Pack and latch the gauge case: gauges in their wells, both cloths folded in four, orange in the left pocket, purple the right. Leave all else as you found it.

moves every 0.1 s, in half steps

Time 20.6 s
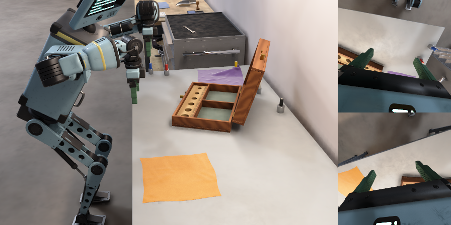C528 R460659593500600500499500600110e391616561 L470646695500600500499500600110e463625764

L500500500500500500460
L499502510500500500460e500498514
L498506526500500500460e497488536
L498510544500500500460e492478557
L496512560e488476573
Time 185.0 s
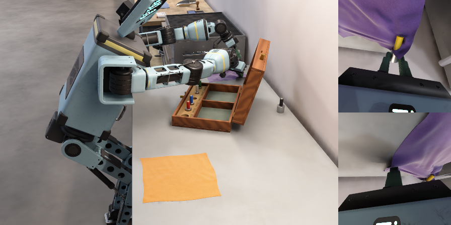C528 R593695726546574550426501567000e520653640 L598683768554584497505500600023e493647767

L504504513
L504504515
L504504515
L504504515
L504504515
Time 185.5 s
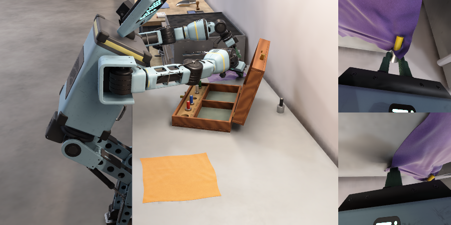C528 R593695726546574550426501567000e520653640 L598683770554584497505500600023e493647767

L504504515
L506504515
L506504517
R499550494 L504504517
L504504517
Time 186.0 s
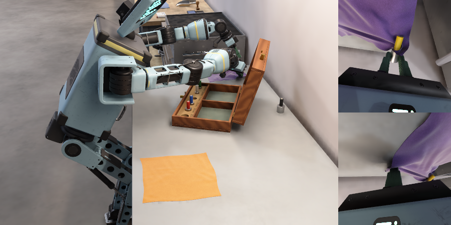C528 R594695726546574550426501567000e520653640 L598683771554584497505500600023e493647766

L503504519
L504502517
L504502517
L503504519
L503504519
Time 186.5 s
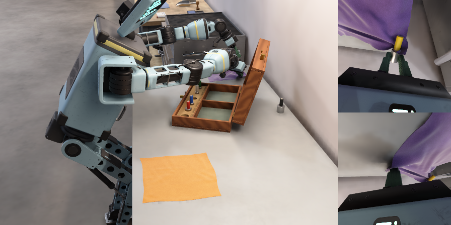C528 R593695726546573550426501567000e520653640 L598683773554584497505501600023e493646766

L503504521
L503504521
R499550492 L503504519
L503504519
L504504517
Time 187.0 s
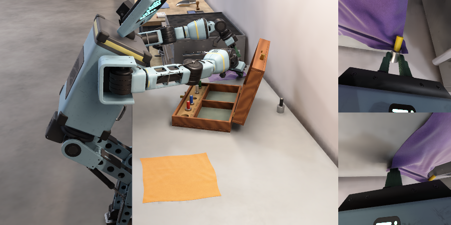C528 R593695727546573550426500567000e520653640 L598683774554584496505501600023e493646766

L504504517
hold
L504502515
hold
hold
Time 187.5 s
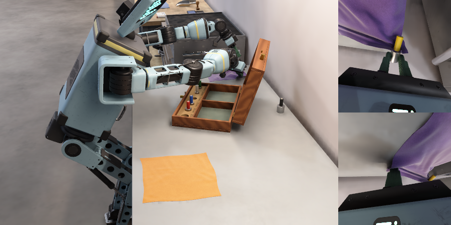C528 R593695727546573550426500567000e520653640 L598682775554584496505501600023e493646765

hold
hold
hold
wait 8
L502504514
L502504516
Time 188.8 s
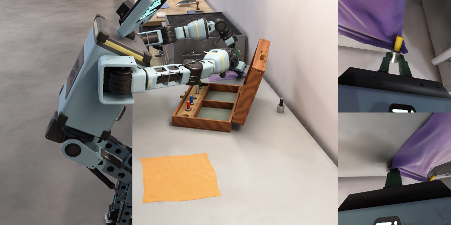C528 R593695727546573550426500567000e520653640 L598682775554584497505501600023e493646766

L502504516502500498500
L503502519
L503502521502498498500
L501502520
L501502522504498499500
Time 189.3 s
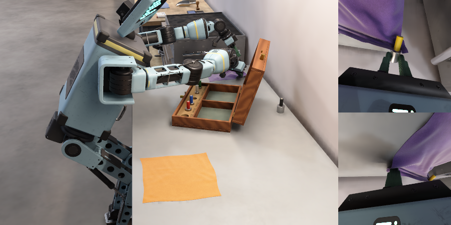C528 R593695727546573551426500567000e520653640 L598682776556583496505501600023e493647767

L503502523
L503502523504500499500
L501502522505500497500
L501502524
L502500527
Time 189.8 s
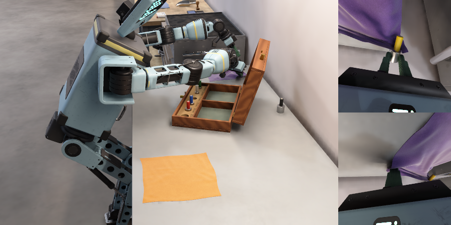C528 R593695727546573551425500567000e520653640 L598682777557582496506501600023e491648769

L502498527502498498500
L500500526505498497500
L500502528
L500500530504498499500e492492513
L502500529505498497500
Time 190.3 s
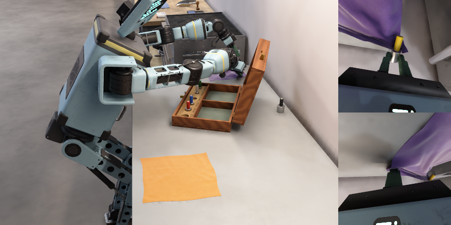C528 R593695728545573552425500566000e520653640 L598682778559581495506502600023e490648770

R503552480 L502498531
L500500532
R503552480 L500500532506498499500
L500500532506498497500
L501500535
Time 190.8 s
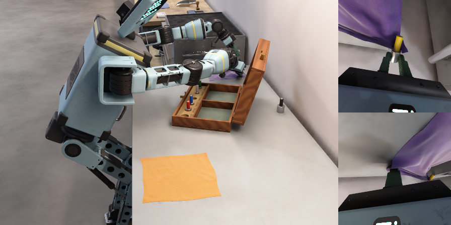C528 R593695728545572552425499566000e519653641 L597682779561579495506502600023e489648772

L501500535
L501498533506496499500
L500498532
hold
hold
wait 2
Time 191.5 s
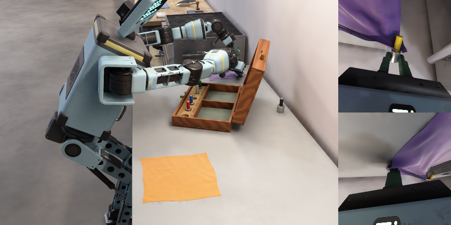C528 R593695729545572552425499566000e519653641 L597682779561579495506502600023e489648772

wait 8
L500500528506496499500
L501500524504492501500
L501502518504490503500
L502500512502488502500
L503502508500486502500
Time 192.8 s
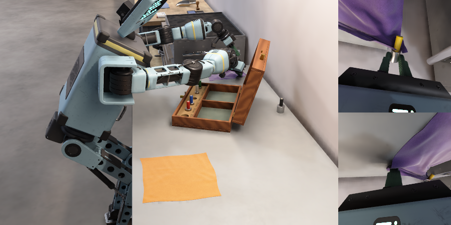C528 R593695729545572552425499566000e519653641 L597682779560580497500504600023e489648772

L503502505499486504500
L504504499497488504500
L505504495495488503500
L503508494495486505500
L503506494493482505500
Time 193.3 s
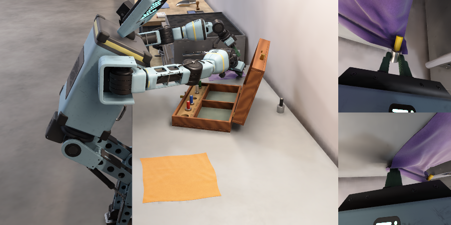C528 R593695728545573552425500566000e520653640 L597683776558581500488508599023e490648770

L502506498490480503500
L502506500488480502500
L501506504486478502500
L502506502486476502500
L501506504488478502500
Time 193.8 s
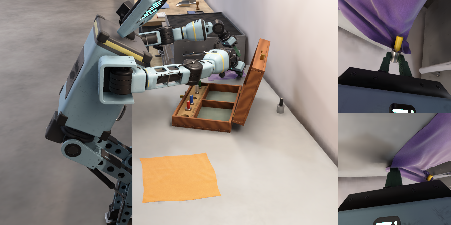C528 R593695728545573551425500566000e520653640 L597683776557582502469519593023e490648770

L501506504488478502500
L501506504486478502500
L502506502486478500500
L501506504486478500500
L501506504488478502500
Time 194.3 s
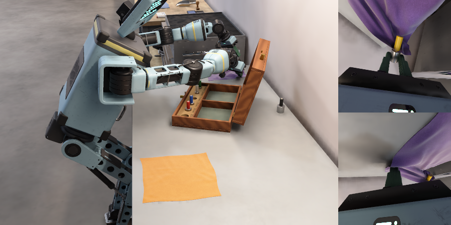C528 R593695728545573551425500566000e520653640 L596684776556583503451530582023e490649771

L501506504488478502500
L503506505486478500500e498494502
L501506506488478500500e495496505
L501506506490476499500e495500507
L501508506490476499500e495504507
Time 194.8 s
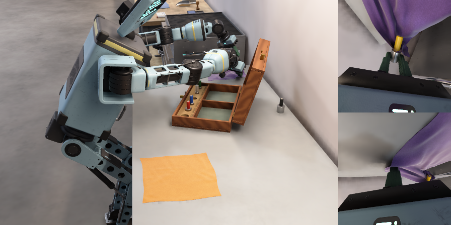C528 R593695728545573551425500566000e519653640 L595684777555583506435538566023e489649772

L503504506490476499500
L501506508490476499500
L501504508492476499500
L501504508492476499500
L503506508490476499500
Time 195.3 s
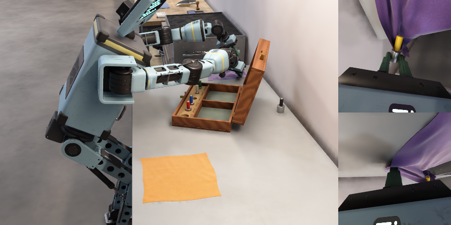C528 R593695728545573551425500566000e519653640 L594684779555583511423545546023e488649773

L503506510490476497500
L501504508492476497500
L501504510492478499500
L503504510492480499500
L503504508496484499500
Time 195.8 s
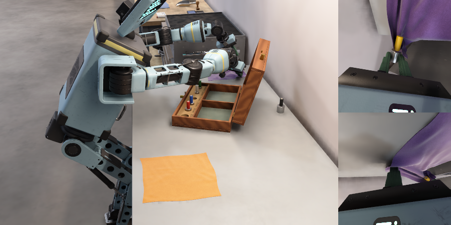C528 R593695728545573551425500566000e519653641 L593685780554583515417549528023e488650773

L503504508498490500500
L505504509498494500500
hold
hold
hold
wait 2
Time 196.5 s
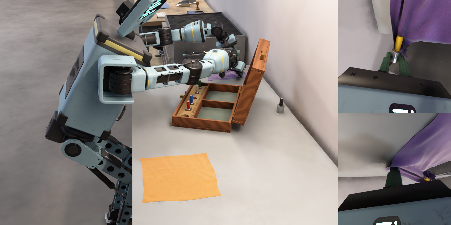C528 R593695728545573551425500566000e519653641 L593685780554583516416550521023e488650773

hold
hold
hold
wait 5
L505502509
L505502511
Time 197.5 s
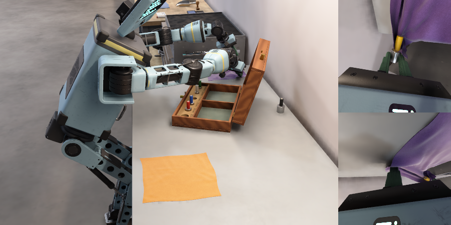C528 R593695728545573551425500566000e519653641 L593685780554583516416550521023e488650773

L504502513
L504502515500498498500
L504500515
L506500517
L506500517502498498500
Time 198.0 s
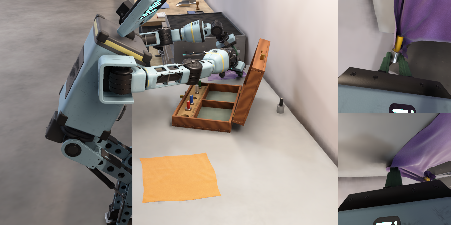C528 R593695728545573551425500566000e519653641 L593685781554583516417551521023e488650773

L503500519502496498500
L503502521
L505502521500496498500
L505500523
L503500525502496498500
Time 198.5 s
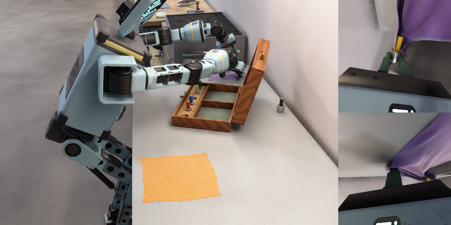C528 R593695728545573552425499566000e519653641 L593684782555582516417552520023e487651774

L503500525
L502500527
L504500529502494498500
L504500531
L502500531502494498500
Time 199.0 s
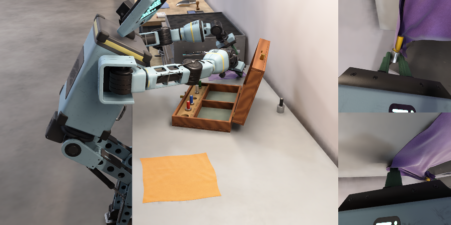C528 R593695728545573552425499566000e519653641 L593684783556582515417553520023e487651774

L501500533
L501500535505494497500
L501500535
L501498536
L501496536502492498500
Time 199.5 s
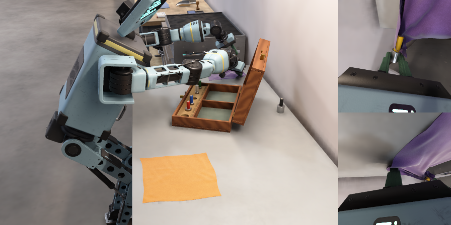C528 R593695729545572552425499566000e519653641 L593684784557581515418554520023e487651775

L501496536
L501498538505492497500
L504504503500500500500
hold
hold
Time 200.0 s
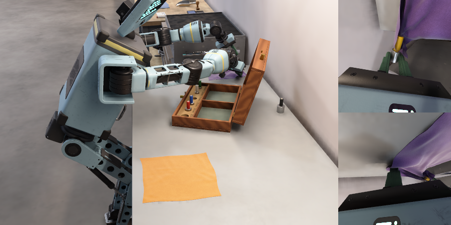C528 R593695729545572552425499566000e519653641 L593685783557581513418554519023e486652775

hold
hold
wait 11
L504500515504500501500
L504498515506506501500
L506498515508510499500
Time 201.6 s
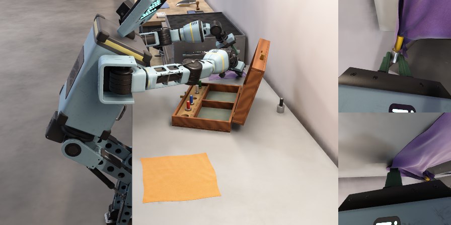C528 R593695729545572552425499566000e519653641 L594685783557581512419554524023e487652774

L506498515508512499500
L506498513510514499500
L506496513510516499500
L506498513510518499500
L506498513512518500500
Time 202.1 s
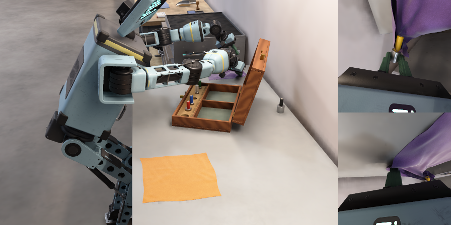C528 R593695729545572552425499566000e519653641 L594684782559580509424551541023e486651775

L507498511512518500500
L507498511510518499500
L507498511510518499500
L507498511512518500500
L507498509512518500500
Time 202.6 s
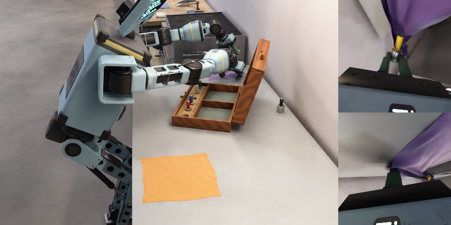C528 R593695729545572552425499566000e519653641 L595684782560580505433547558023e487651775

L507498509510518499500
L507498509510518499500
L507496509510518499500
L507496509512518500500
L505498509512518500500
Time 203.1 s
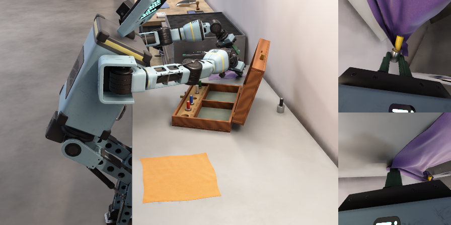C528 R593695729545572552425499566000e519653641 L596683781561579501444542571023e487651774

L505498509510518499500
L505500511508514499500
L507500511508510499500
L505500511506508501500
hold
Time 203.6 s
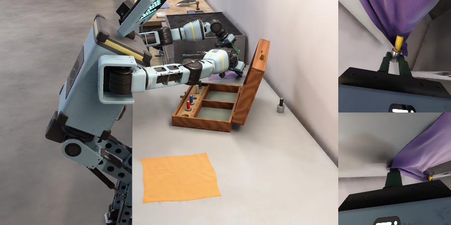C528 R593695729545572552425499566000e519653641 L596683781560580497453538580023e488650773

hold
hold
hold
hold
hold
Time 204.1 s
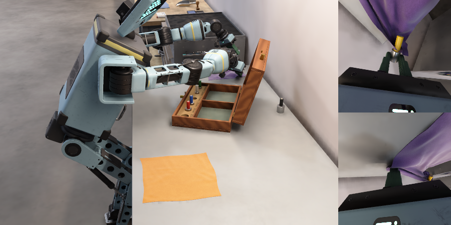C528 R593695729545572552425499566000e519653641 L596683781560580497454538580023e488650773

L504500515
L504500517
L504500517
L503500519
L503498521
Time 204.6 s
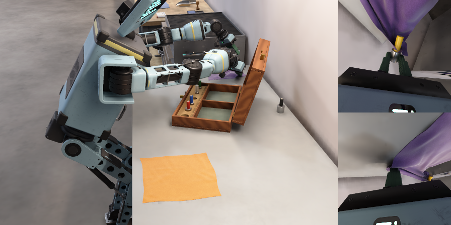C528 R593695729545572552425499566000e519653641 L596683781560580497454538580023e488650773

L503498523
L503498523
L503498525504498499500
L502498527
L502498529
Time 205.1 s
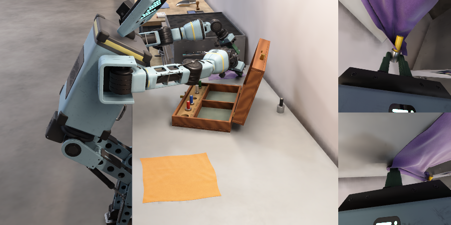C528 R593695729545572553425499566000e519653641 L596682782561580496454539580023e488650772

L502496531
L502496531
L501496533
L501496535
L501496536
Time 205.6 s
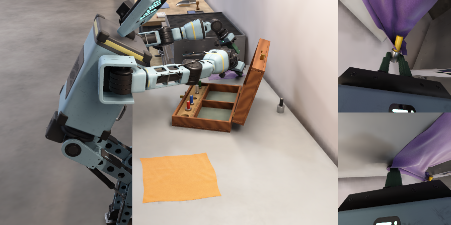C528 R593695729545572553425499566000e519653641 L596682783560580495454539580023e489649772

L501496538
L504504501500500500500
R506554471
L502502512
hold
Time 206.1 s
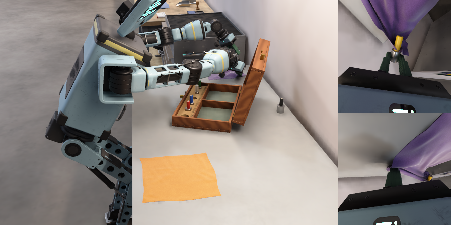C528 R593695729545572553425499566000e519653641 L596683782560580494455540579023e489650772

hold
hold
hold
hold
hold
hold
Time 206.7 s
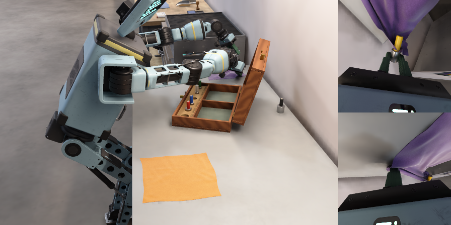C528 R593695729545572553425499566000e519653641 L596683782560580494455540579023e489650771

hold
hold
hold
hold
hold
hold
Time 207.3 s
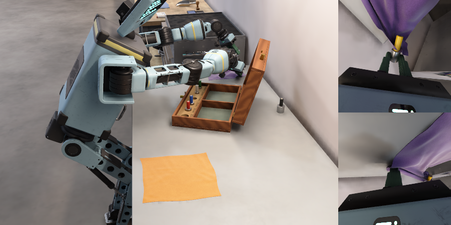C528 R593695729545572553425499566000e519653641 L596683782560580494455540579023e489650771

hold
hold
hold
hold
hold
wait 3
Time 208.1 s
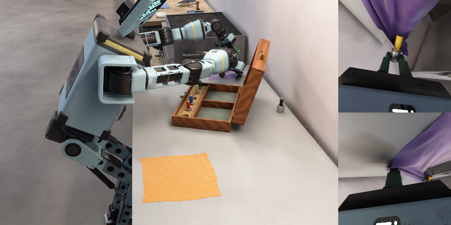C528 R593695729545572553425499566000e519653641 L596683782560580494455540579023e489650771

hold
hold
hold
hold
hold
hold
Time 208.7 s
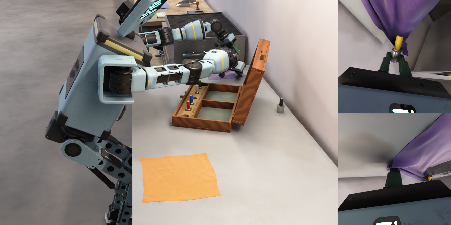C528 R593695729545572553425499566000e519653641 L596683782560580494455540579023e489650771

hold
hold
hold
hold
hold
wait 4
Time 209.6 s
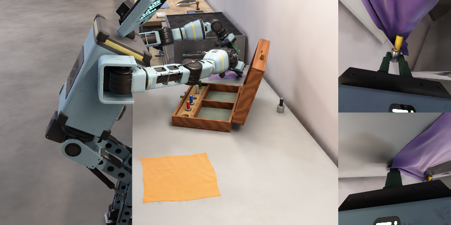C528 R593695729545572553425499566000e519653641 L596683782560580494455540579023e489650771

hold
hold
hold
hold
hold
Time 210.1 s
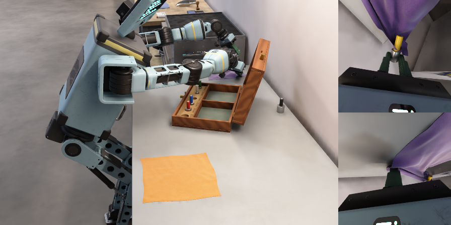C528 R593695729545572553425499566000e519653641 L596683782560580494455540579023e489650771

hold
hold
hold
hold
hold
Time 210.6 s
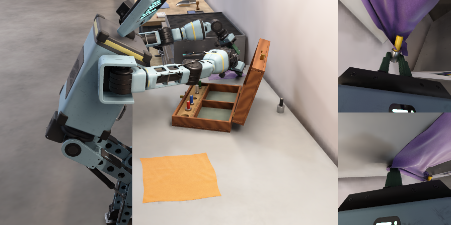C528 R593695729545572553425499566000e519653641 L596683782560580494455540579023e489650771

hold
hold
hold
hold
hold
